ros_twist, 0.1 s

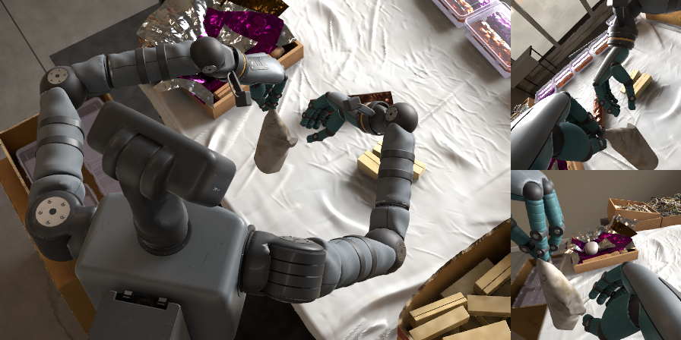R 499 -123 185, -30 64 -71, 91 42 0, 23, tips 15 28 124, 21 65 125, 4 65 125, -13 66 121, -28 68 109. L 491 -45 265, 0 -1 -100, -65 76 0, 0, tips 15 -38 125, 21 -50 125, 4 -47 126, -13 -47 122, -27 -49 109. Camera -466 -324 1605, 51 17 -85, 23 -97 -6

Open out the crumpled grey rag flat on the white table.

right_twist: {linear: {x: 0.022, y: -0.078, z: 0.055}, angular: {x: 0.00, y: 0.00, z: 0.00}}
right_gripper: {position: 0.023}
right_thumb: {thumb_x: 0.000, thumb_y: 0.000, thumb_z: 0.000}
right_index: {index_x: 0.000, index_y: 0.000, index_z: 0.000}
right_middle: {middle_x: 0.000, middle_y: 0.000, middle_z: 0.000}
right_ring: {ring_x: 0.000, ring_y: 0.000, ring_z: 0.000}
right_little: {little_x: 0.000, little_y: 0.000, little_z: 0.000}
left_twist: {linear: {x: 0.000, y: 0.000, z: 0.000}, angular: {x: 0.00, y: 0.00, z: 0.00}}
left_gripper: {position: 0.000}
left_thumb: {thumb_x: 0.000, thumb_y: 0.000, thumb_z: 0.000}
left_index: {index_x: 0.000, index_y: 0.000, index_z: 0.000}
left_middle: {middle_x: 0.000, middle_y: 0.000, middle_z: 0.000}
left_ring: {ring_x: 0.000, ring_y: 0.000, ring_z: 0.000}
left_little: {little_x: 0.000, little_y: 0.000, little_z: 0.000}
